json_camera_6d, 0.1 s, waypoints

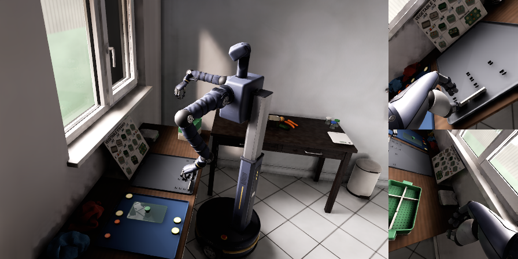R -114 -275 2358, -5 89 45, -77 25 -59, 14, tips 15 32 125, 21 61 125, 4 61 126, -12 62 122, -28 63 109. L -34 311 1707, -6 89 46, 98 13 -13, 19, tips 15 -30 124, 24 -64 125, 6 -64 125, -10 -40 66, -21 -39 60. Base. Camera 1119, 5 -89 -45
{"right": {"position": [-0.114, -0.275, 2.358], "rotation": [0.637, 0.378, -0.672, -0.769, 0.253, -0.587], "gripper": 0.014, "thumb": [0.015, 0.032, 0.125], "index": [0.021, 0.061, 0.125], "middle": [0.004, 0.061, 0.126], "ring": [-0.012, 0.062, 0.122], "little": [-0.028, 0.063, 0.109]}, "left": {"position": [-0.034, 0.311, 1.707], "rotation": [0.177, -0.441, 0.880, 0.983, 0.131, -0.132], "gripper": 0.019, "thumb": [0.015, -0.030, 0.124], "index": [0.024, -0.064, 0.125], "middle": [0.006, -0.064, 0.125], "ring": [-0.010, -0.040, 0.066], "little": [-0.021, -0.039, 0.060]}, "base": [0.000, 0.000, 0.000]}

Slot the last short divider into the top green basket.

{"right": {"position": [-0.114, -0.275, 2.359], "rotation": [0.637, 0.378, -0.672, -0.769, 0.254, -0.587], "gripper": 0.013, "thumb": [0.015, 0.033, 0.124], "index": [0.021, 0.061, 0.126], "middle": [0.004, 0.061, 0.126], "ring": [-0.012, 0.061, 0.122], "little": [-0.028, 0.063, 0.109]}, "left": {"position": [-0.029, 0.321, 1.704], "rotation": [0.166, -0.438, 0.884, 0.985, 0.123, -0.124], "gripper": 0.019, "thumb": [0.015, -0.030, 0.125], "index": [0.023, -0.063, 0.125], "middle": [0.006, -0.064, 0.125], "ring": [-0.010, -0.040, 0.065], "little": [-0.022, -0.039, 0.059]}, "base": [0.000, 0.000, 0.000]}
